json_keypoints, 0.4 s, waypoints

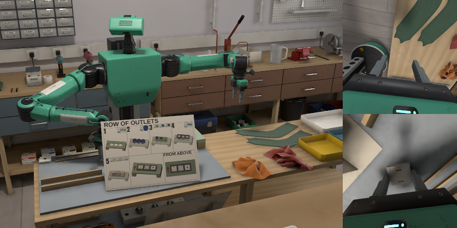R 475 -270 33, 0 0 -100, -72 -70 0, 54. L 436 501 212, 1 -1 -100, 100 -8 1, 64. Base. Camera 2071 -631 942, -84 37 -39, 41 91 0
{"right": {"points": [475.2, -269.6, 152.8, 502.1, -243.8, 32.9, 448.9, -295.3, 32.7]}, "left": {"points": [435.7, 502.1, 332.0, 478.2, 497.6, 212.3, 394.6, 504.4, 211.7]}, "base": [0.0, 0.0, 0.000]}

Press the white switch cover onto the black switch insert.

{"right": {"points": [475.0, -269.0, 161.0, 497.8, -248.0, 41.0, 452.8, -291.6, 41.1]}, "left": {"points": [435.4, 501.6, 331.9, 477.5, 497.6, 212.0, 393.9, 504.4, 211.8]}, "base": [0.0, 0.3, -0.001]}
